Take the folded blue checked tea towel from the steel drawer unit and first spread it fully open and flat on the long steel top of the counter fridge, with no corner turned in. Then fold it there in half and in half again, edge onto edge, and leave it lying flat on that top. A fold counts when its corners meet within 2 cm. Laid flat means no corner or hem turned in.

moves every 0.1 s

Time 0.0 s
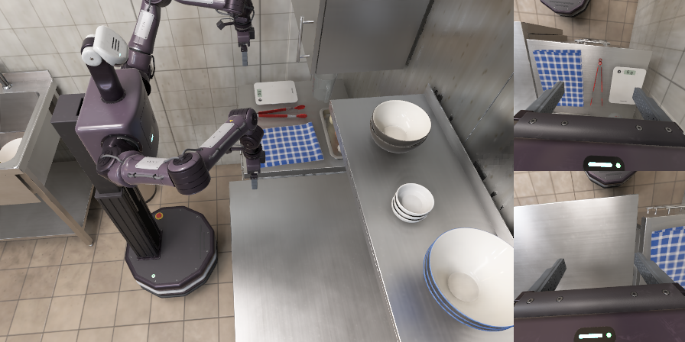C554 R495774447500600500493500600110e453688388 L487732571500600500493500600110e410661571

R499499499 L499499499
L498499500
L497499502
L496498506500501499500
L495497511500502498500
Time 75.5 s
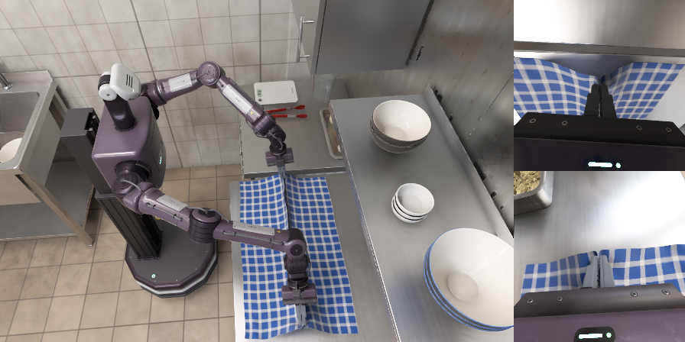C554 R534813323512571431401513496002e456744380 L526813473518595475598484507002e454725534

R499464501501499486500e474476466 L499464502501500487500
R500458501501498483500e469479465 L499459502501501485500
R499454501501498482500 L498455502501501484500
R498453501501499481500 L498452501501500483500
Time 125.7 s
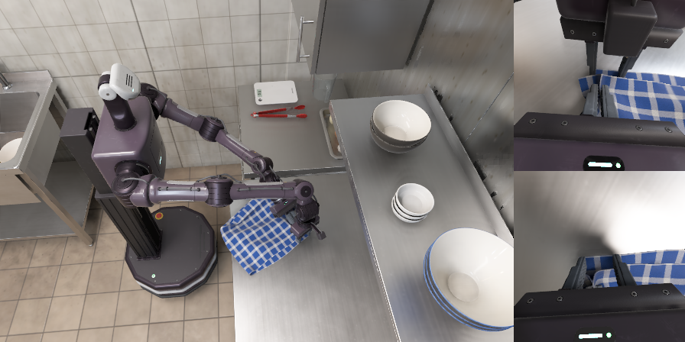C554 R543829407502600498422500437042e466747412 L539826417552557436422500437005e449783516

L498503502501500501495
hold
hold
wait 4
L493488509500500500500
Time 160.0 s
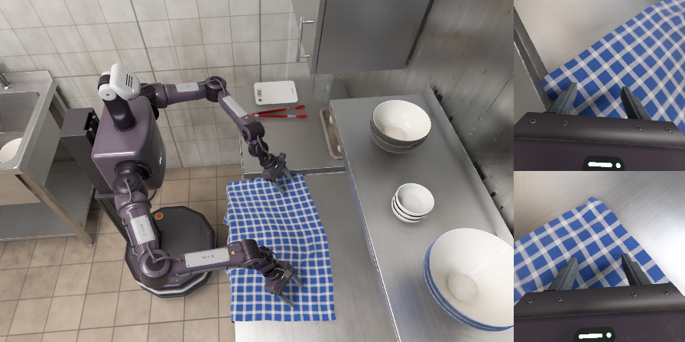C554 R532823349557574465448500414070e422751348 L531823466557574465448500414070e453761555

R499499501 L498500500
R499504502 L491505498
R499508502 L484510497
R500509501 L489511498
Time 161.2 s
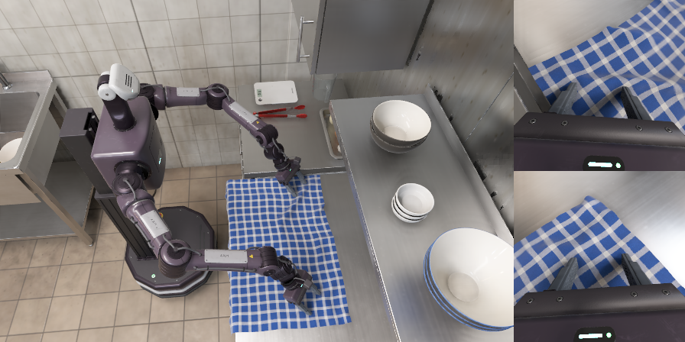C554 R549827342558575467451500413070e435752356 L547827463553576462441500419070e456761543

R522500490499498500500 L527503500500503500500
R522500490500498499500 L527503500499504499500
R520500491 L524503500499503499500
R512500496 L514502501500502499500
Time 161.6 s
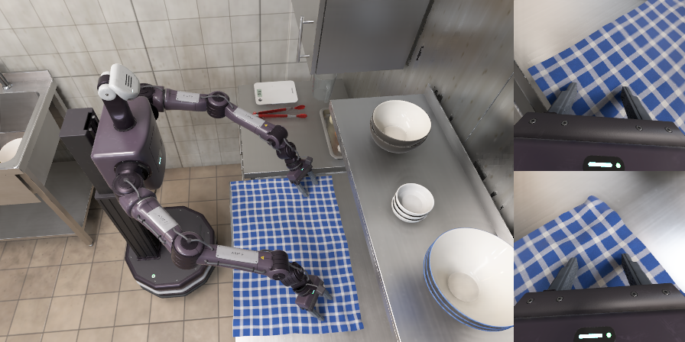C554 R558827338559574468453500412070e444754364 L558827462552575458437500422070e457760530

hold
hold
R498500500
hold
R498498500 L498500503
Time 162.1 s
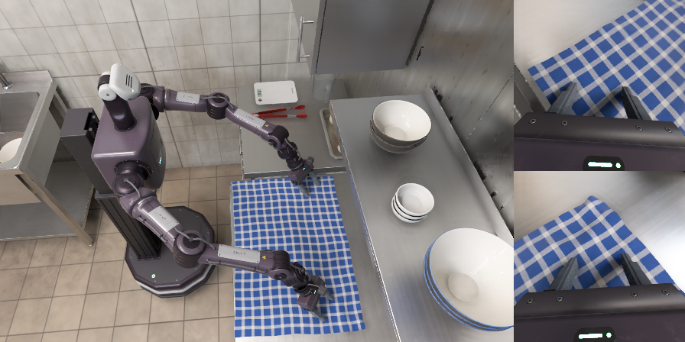C554 R559827338559574468453500412070e445754365 L559827462552574458437500423070e457760528

R498487499500500500500 L497490503
R498473498 L496478502
R498466499 L494470501
R497468500 L494472501
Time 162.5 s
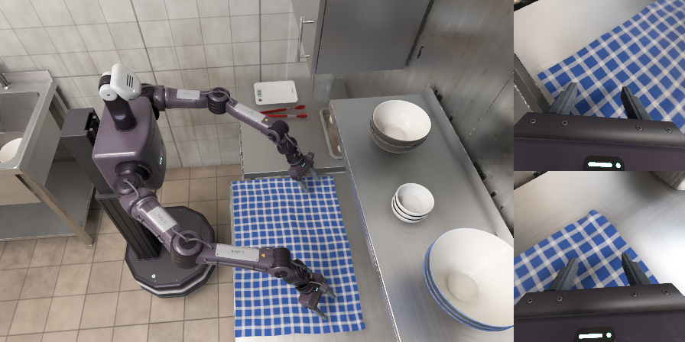C554 R559816337559574468453500412070e443750363 L558818463552575458437501422070e458756532

R497481499 L496483501
R499494500
L499500501
hold
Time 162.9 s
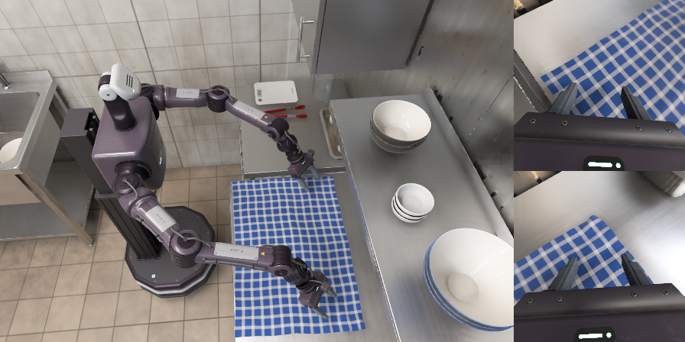C554 R559814336559574468453500412070e443749363 L558816462552575458437500422070e458754532

hold
R497498501
R497498501 L497498502
R497498501 L496498502
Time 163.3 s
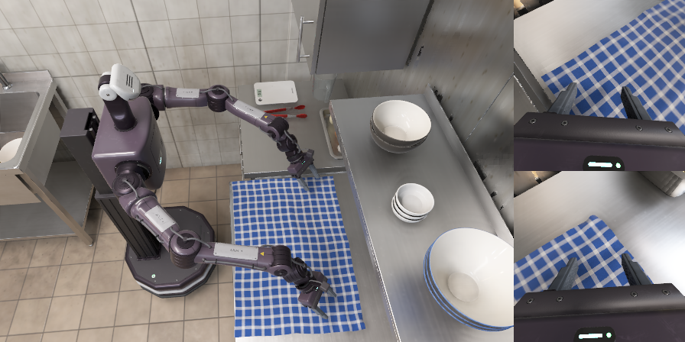C554 R559814336559574468453500412070e443749363 L557815463552575458437501422070e458754533

L497499501
hold
hold
hold
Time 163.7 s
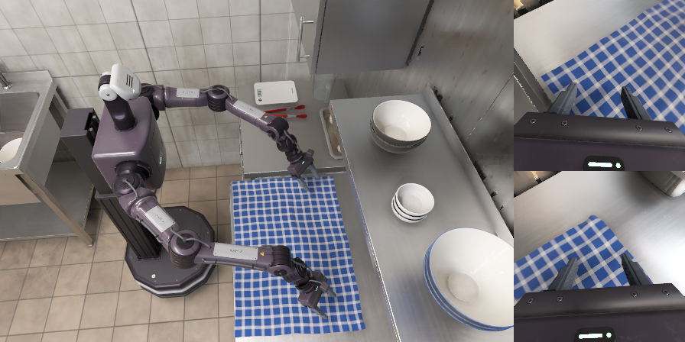C554 R559814336559574468453500412070e443749362 L557815463552575458437501422070e458754533

R488499497500512499493 L486499505506510502493
R478500493501525497486 L474499509512520504486
R475500492501529497500 L470499511513523504500
R476500491501529498486e514501514 L470500510513523505481
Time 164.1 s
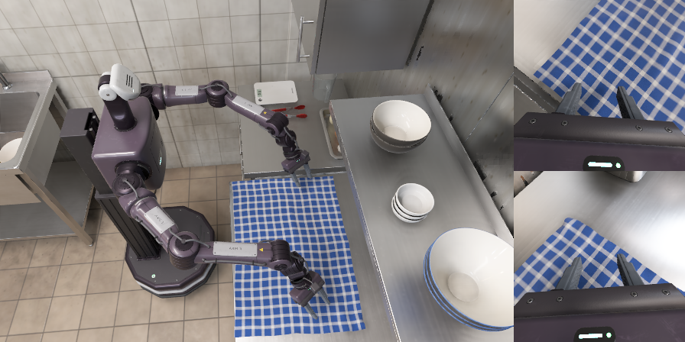C554 R550814333547573451425503434049e442749362 L547815466536584459417508444049e458749534

R477500491501528499500 L471500510512522506500
R477500491500527500492 L471499509511521506493
R476501491499526501500 L470499510511520507500
R475500491499525502493 L469500510510519507493
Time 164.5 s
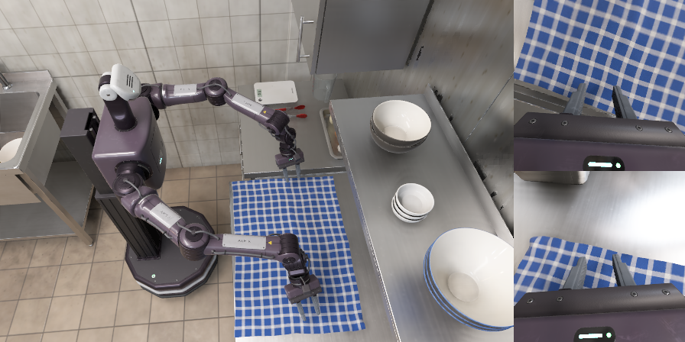C554 R541815328524573436405504469034e449750369 L535816470515593466403506475035e458743530

R475500491498523503500 L470500510508517507500
R477499492498520503500 L472500510507515507500
R484499497499512502500 L482499507504509505500
R492499500499504501500 L492499503502503502500
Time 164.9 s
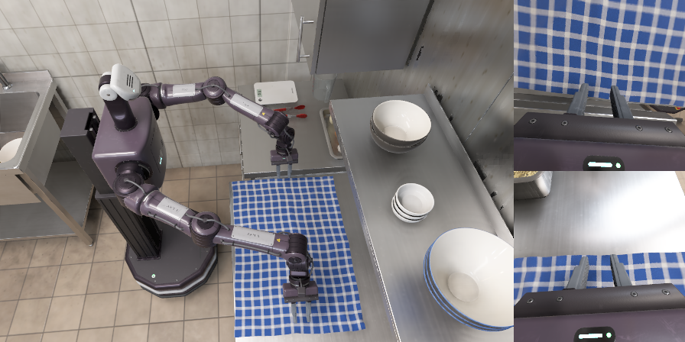C554 R534815325505572431400500493034e456752380 L527816473502596472400500493034e457739526

hold
L497500501500500500500
L497500501
hold
R497499503
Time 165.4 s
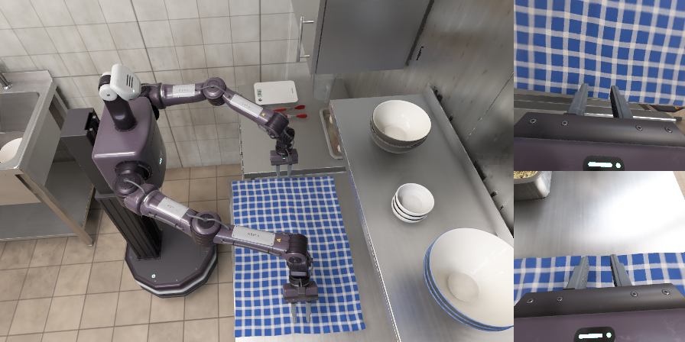C554 R534815325505572431400500493034e457752381 L527816473502596473400500493034e457739525

R497499503
hold
hold
R498511502 L498513503
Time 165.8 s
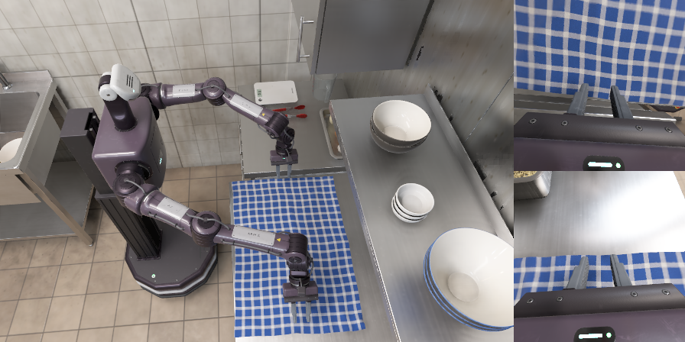C554 R534816325505572431400500493034e457752381 L527816473502596473400500493034e457739525

R500524502 L498525504
R500524501 L499526503
R499517501 L499519503
R497511501e503510509 L498512501
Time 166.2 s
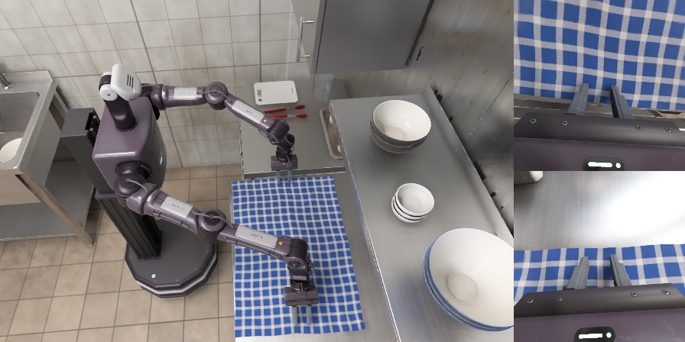C554 R535826325505572431400499493034e459758387 L527827474502596473400500493034e458744525

R496506502e502507504 L497507501
R495502501e501505504 L496503501
Re502503504
hold
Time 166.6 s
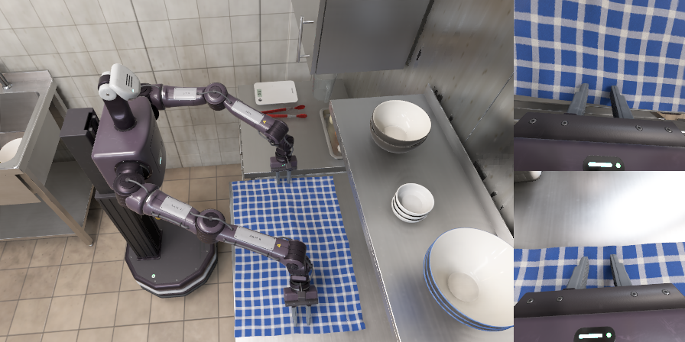C554 R535827325505572430400500493034e459759386 L527828474502596473400500493034e458745525

hold
R496498502 L498501501
R496496502e498501499
R495496501e499500496
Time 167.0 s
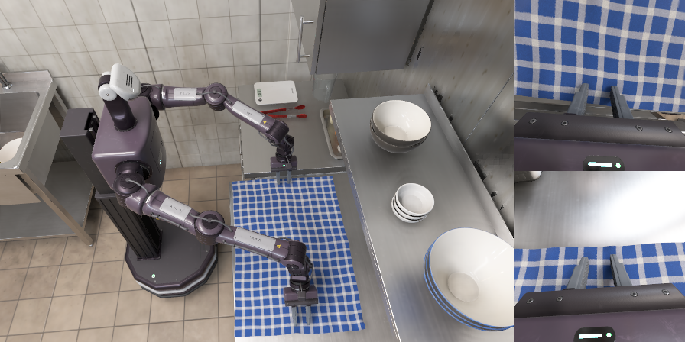C554 R535827325505572431400500493034e458759385 L527828474502596473400500493034e458745525

Re499501498
R496500502
R496503502 L497502501
hold
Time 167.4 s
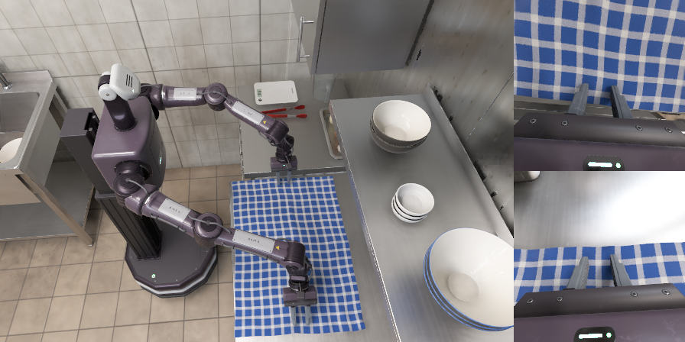C554 R534827325505572430400500493034e457759383 L527828474502596473400500493034e458745525

hold
hold
R497501501500500500490 L497502501500500500490
R497501501500500500490 L497502501500500500490
R497501502500500500490 L498502501500500501490
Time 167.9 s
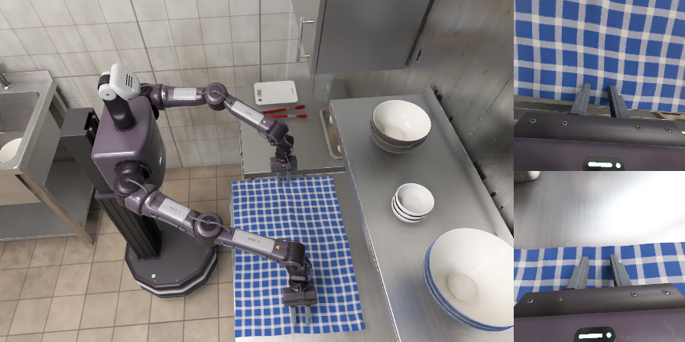C554 R534827325505571430400500493027e457759384 L527828474502596473400500493024e458745525

L498502501500500501490
R497501501501500500490 L497502501500500500490
R497501501501500500490 L497502502500500500490
R497501501500500500490 L497502501500500500490
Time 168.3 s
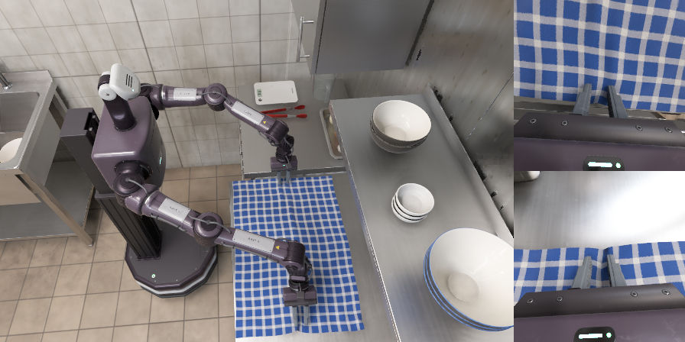C554 R534827325505572430400500493024e458759384 L527828474502596473400500493023e458746524

hold
L498502502500500500492
L498502502500500500493
R497501501501500500491 L498502502500500500493
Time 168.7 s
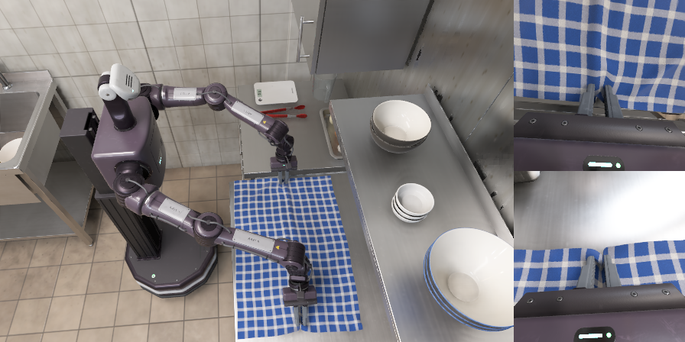C554 R534827325505571430400500493014e457759384 L527828474502596473400500493015e458745525

R497501501501500500493 L498502501500500501493
R498501501500500500500
R497501501500500500495 L497502501
L497502502500500500495
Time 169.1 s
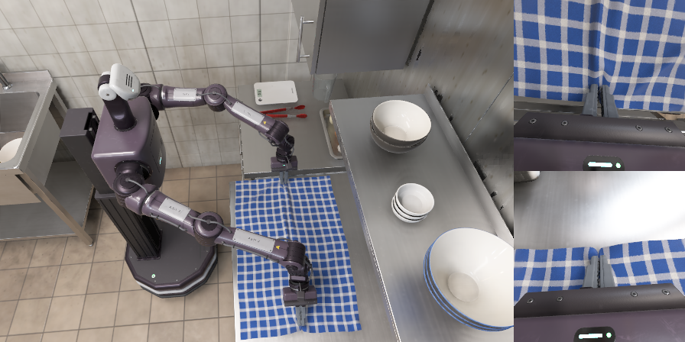C554 R534827325505572430400500493002e458759384 L527828473501596472400500493002e458746524

R497501501
hold
hold
R499491501499499495500 L497493502501500498500
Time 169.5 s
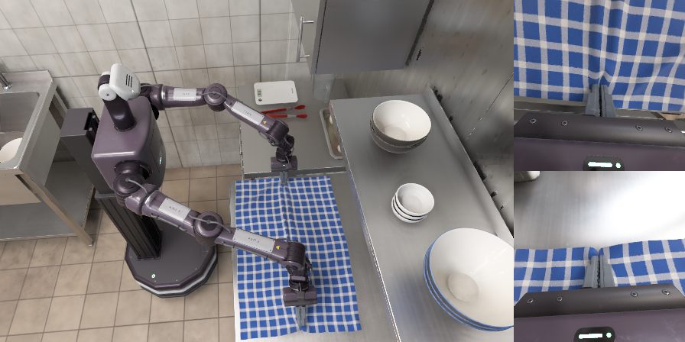C554 R535827325506572430400501493002e458759384 L527828474502596473400500493002e458746524

R498483500498498490500 L497485502502500495500
R495478499498497488500 L496478501502500493500
R496472501500498488500 L495473501501500492500
R498467502501499489500 L496468502501500490500
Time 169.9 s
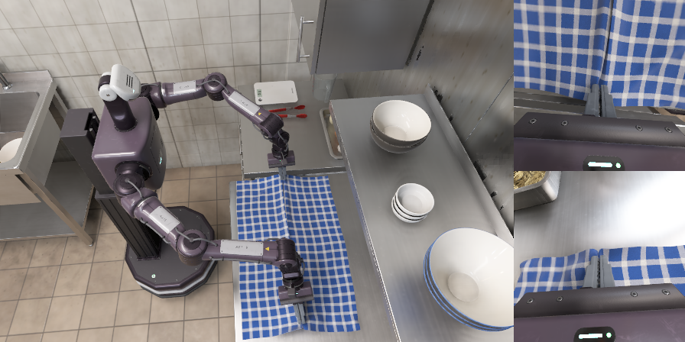C554 R534818325519568430402516490002e447755367 L527819473511596475401510493002e457739534

R500464502501500489500 L498465503501500488500
R500462500502502490500 L498462502500500487500
R500459499503502490500 L498459501500500486500
R499456500503502488500e488487491 L497456502501500484500
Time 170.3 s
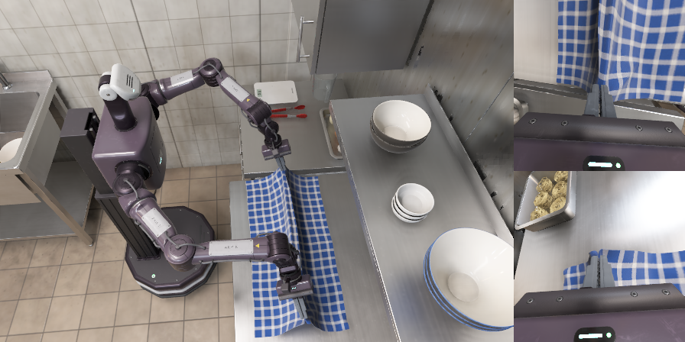C554 R535799325530567432406534492002e440750360 L526800474533591476406532493002e454731545

R499453500503501486500e486488488 L497453501502500482500
R500451500502500483500e482489486 L498451501501501482500
R500454499501501483500e483493489 L503454500500501483500
R501459499501502484500 L508460499499501485500
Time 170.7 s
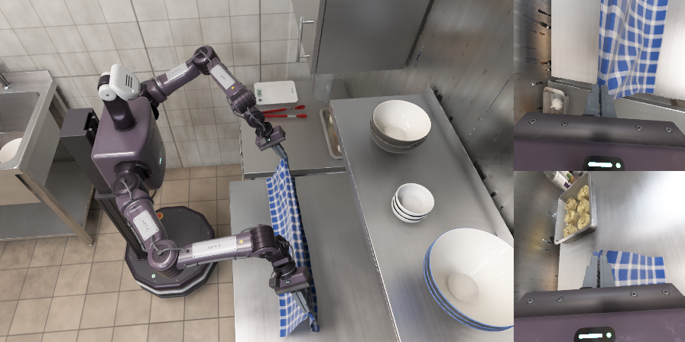C554 R535779324545560433418556495002e432745354 L527780473556580476418556495002e449722553

R503468498500503486500 L516468497498502488500
R504476496500504488500 L522476496497503490500
R504484495500506491500 L529484494497504492500
R504489495499507494500 L535490492497505494500
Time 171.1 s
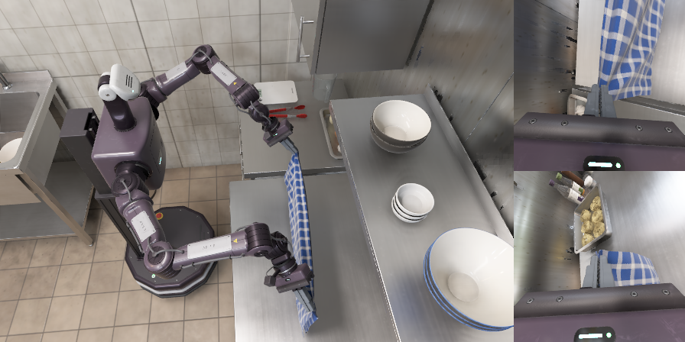C554 R537770322549552430428569501002e429744352 L538770471564570470426567496002e448721553

R505494494499507495500 L538494491497506495500
R505496493499507495500 L539497490497506494500
R504497493499507496500 L540497490498507492500
R503497493500507496500 L540497490499507490500
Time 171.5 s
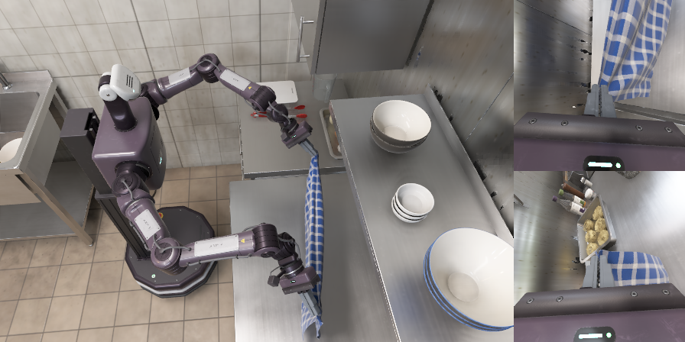C554 R540769318544549424433573508002e433744355 L557769466567563461432573501002e452725544

R504496494499506496500 L539497490499507488500
R504496494499506496500 L539498491500507487500
R504496494499507495500 L540498491502507486500
R504496493499507495500 L539499491503507485500
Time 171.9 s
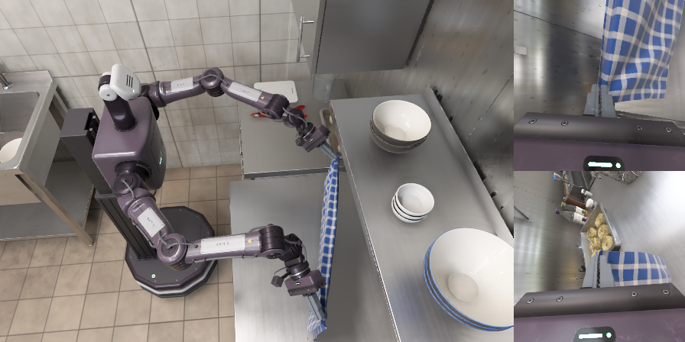C554 R543767315539545420439578514002e437744358 L576768461574550455448585509002e456732531

R502498496 L525498494502505489500
R499498499500501499500
R497497502 L497497502
hold
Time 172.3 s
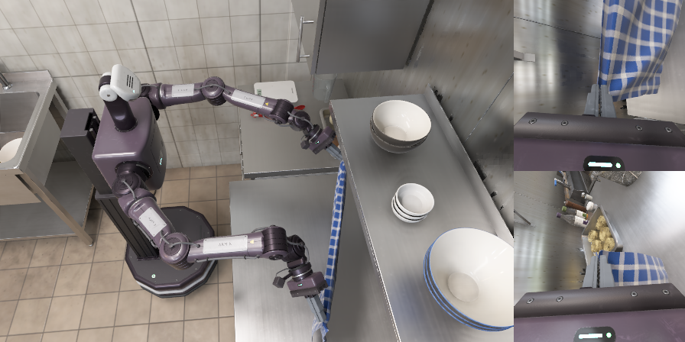C554 R543767314538544419440579515002e439744359 L580767460576545453454588512002e457736524

hold
hold
hold
hold
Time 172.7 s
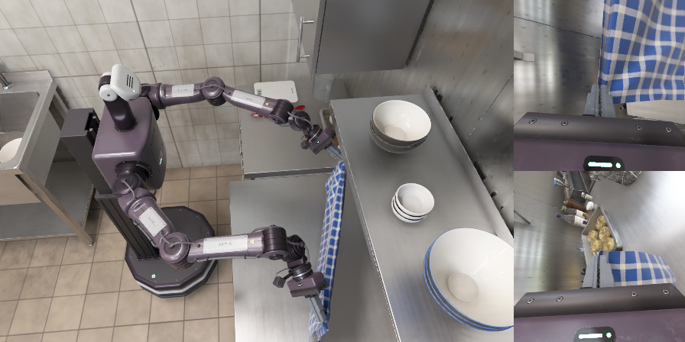C554 R544767314538545419440579515002e439744359 L581768459575546453454588512002e457736523

hold
hold
hold
hold
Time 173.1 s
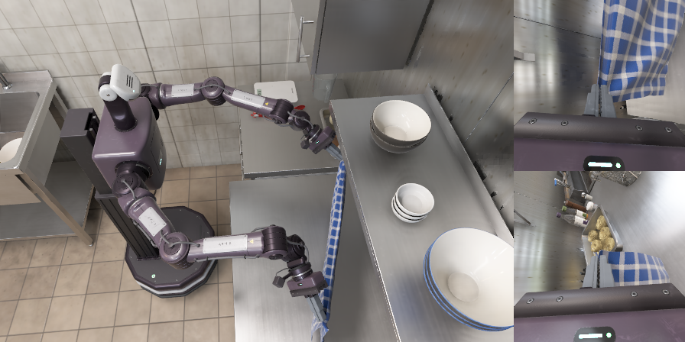C554 R544767314538544419440579515002e439744359 L581768460575546453454588512002e457736523

hold
hold
hold
hold
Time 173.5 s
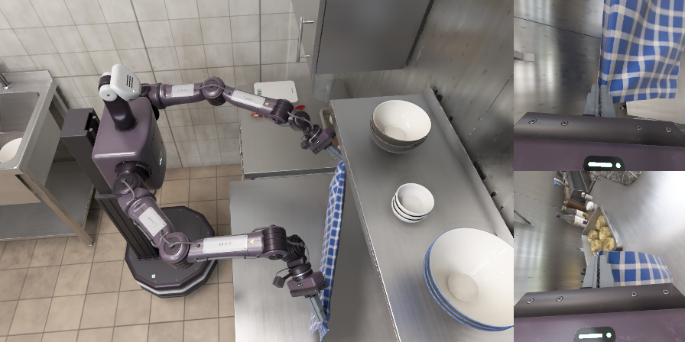C554 R544767314538544419440579515002e439744359 L581768460575546453454588512002e457736523

hold
hold
hold
hold
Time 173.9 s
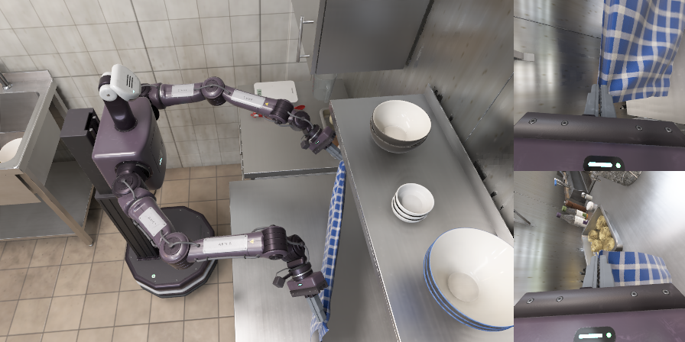C554 R544767314538544419440579515002e439744359 L581768460575546453454588512002e457736523

hold
hold
hold
hold
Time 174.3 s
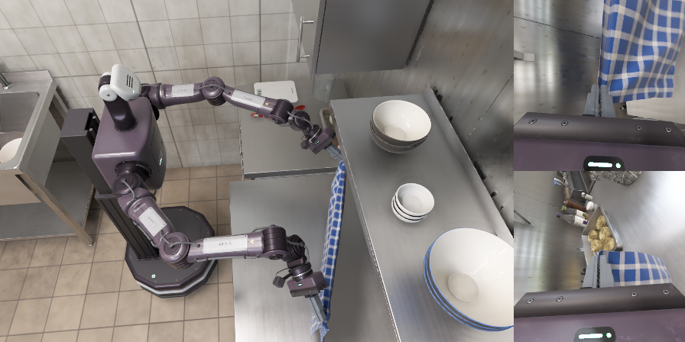C554 R544767314538544419440579515002e439744359 L581768460575546453454588512002e457736523

hold
hold
hold
hold
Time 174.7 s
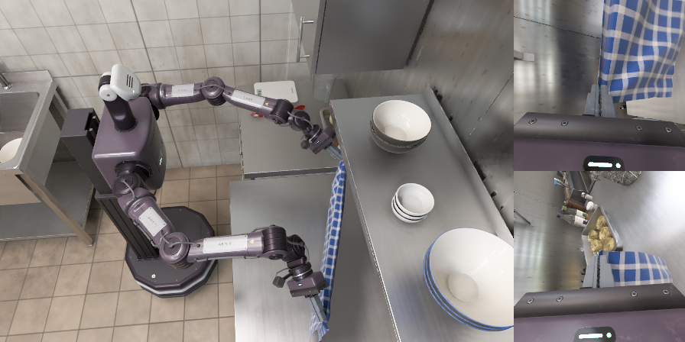C554 R544767314538544419440579515002e439744359 L581768460575546453454588512002e457736523

hold
hold
R486510504 L485511505501500503500
R474521508 L472523509502500507500e500493527
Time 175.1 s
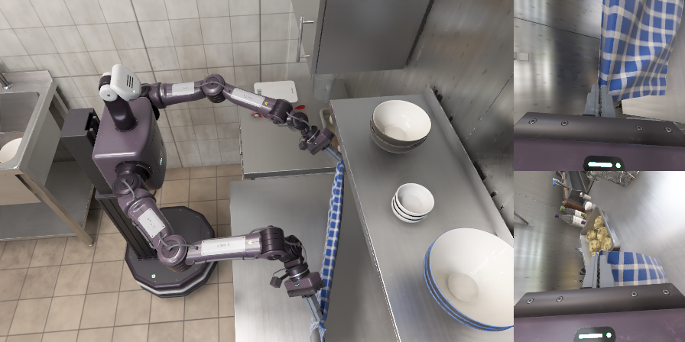C554 R540771315538544419440579515002e437745358 L577772460574549453451586513002e457736527

R470523508499500499500 L468523510502500508500e497492527
R471521508498499498500 L469520509502500507500
R472519507498498498500 L471519508502500507500
R473517507 L474516507501500507500
